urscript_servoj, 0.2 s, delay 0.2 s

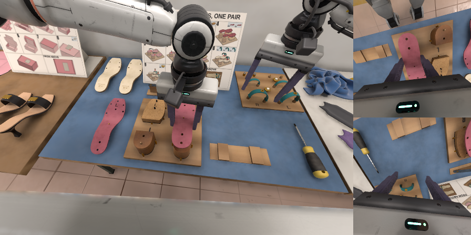R joints 90 48 -79 91 -90 101 -107, 501 -270 128, 0 0 -100, 50 87 0, 98. L joints 109 11 -104 103 107 -77 79, 373 -8 105, 0 1 -100, 14 99 1, 58. Torso joints 354. Head 3 55. Camera 142 3 462, 57 3 -82, 5 -100 0
servoj([1.5640, 0.8337, -1.3777, 1.5928, -1.5733, 1.7603, -1.8640]) # right
rq_move(60) # right
servoj([1.9095, 0.1965, -1.8084, 1.7996, 1.8652, -1.3496, 1.3838]) # left
rq_move(140) # left
set_torso([0.354])
set_head([0.0481, 0.9579])

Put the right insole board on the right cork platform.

servoj([1.5663, 0.8336, -1.3762, 1.5919, -1.5709, 1.7627, -1.8644]) # right
servoj([1.8972, 0.1813, -1.8459, 1.8027, 1.8415, -1.3021, 1.3945]) # left
rq_move(149) # left
set_torso([0.353])
